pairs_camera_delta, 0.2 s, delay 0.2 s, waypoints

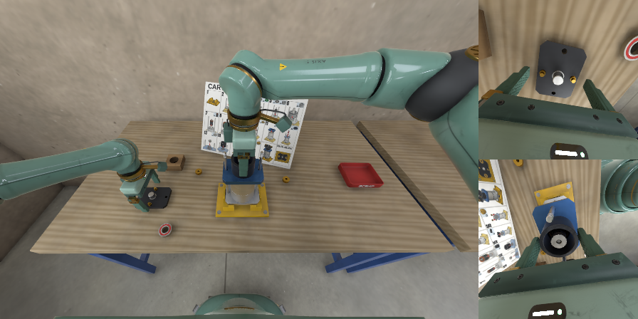R 10 2 436, 0 67 74, 0 74 -67, 72. L -320 125 578, 0 67 74, 1 74 -67, 106. Base. Head 0 48. Camera 546, 0 -67 -74

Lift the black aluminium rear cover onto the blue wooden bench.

R: position x=+0 y=+0 z=-1 rotation rx=+0.1 ry=-0.1 rz=+0.1 grip=-17 | L: position x=+0 y=-22 z=-21 rotation rx=+0.1 ry=-0.2 rz=-0.7 | base forward=+0 left=+0 turn_left=+0.0 | head pan=-0.2 tilt=-0.1
